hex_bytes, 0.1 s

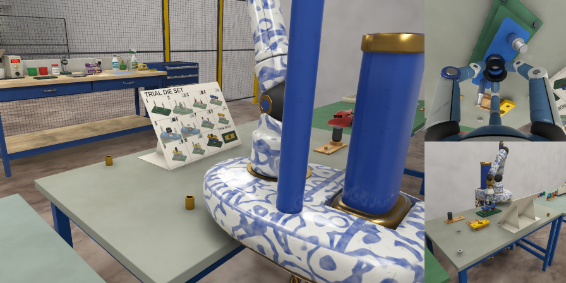R 231 326 1117, 0 100 -1, -72 1 69, 38, tips 0 -28 146, 24 14 146, -23 13 146. Base. Camera 442, 0 30 95, 100 -1 0

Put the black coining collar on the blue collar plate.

80180383F800800800D4F800800800800800800800800800800800800
